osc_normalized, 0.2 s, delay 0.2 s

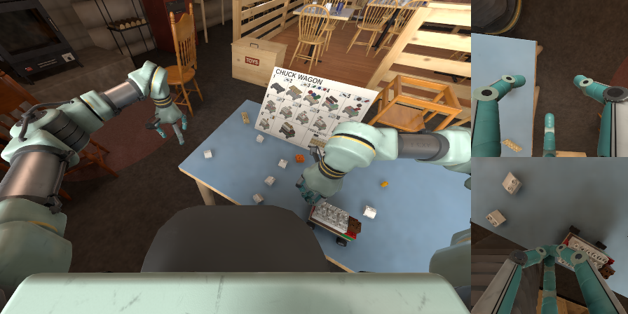R 310 -227 834, 0 0 -100, -51 -86 0, 0, tips 0 -6 146, 5 3 146, -5 3 146. L 591 250 830, 1 0 -100, -8 100 0, 87, tips 0 52 146, 45 -26 146, -45 -26 146. Base. Head 0 52. Camera 101 0 1297, 62 0 -79, 0 -100 0

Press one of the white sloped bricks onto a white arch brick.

[-0.010, -0.154, 0.058, -0.001, 0.000, -0.136, 0.51, 0.000, 0.000, 0.000, 0.000, 0.000, 0.000, 0.000, 0.000, 0.000, 0.000, 0.000, 0.000, 0.000, 0.000, 0.000, -0.23, 0.000, 0.000, 0.000, 0.000, 0.000, 0.000, 0.000, 0.000, 0.000, 0.000, 0.000, 0.000, 0.000, 0.000]
